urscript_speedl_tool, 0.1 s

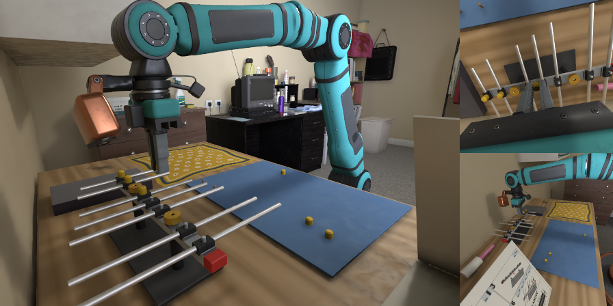R -135 141 432, 0 100 0, 66 0 -75, 14. Base. Camera 303, -1 27 96, 100 3 0

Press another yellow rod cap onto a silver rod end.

speedl(in_tool([-0.021, 0.013, 0.053, 0.00, 0.00, 0.00]), a=5)
rq_move(255)
set_base([0.000, 0.000, 0.00])
